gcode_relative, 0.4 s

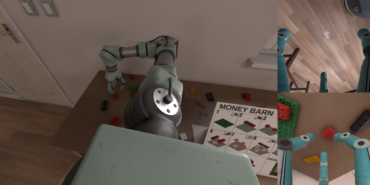R 292 -556 841, -1 -1 -100, 97 26 -1, 48, tips 0 -32 147, 28 16 147, -28 16 146. L 50 606 1050, 0 0 -100, 0 -100 0, 142, tips 0 82 147, 71 -41 147, -71 -41 147. Base. Head -78 47. Camera 40 -78 1364, 14 -66 -73, -98 -21 0

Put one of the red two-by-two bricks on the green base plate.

T1 G91 G1 X12.9 Y5.1 Z-11.2 A-0.2 B0.0 C-0.3 S48.4
T2 G91 G1 X-0.2 Y0.3 Z-0.2
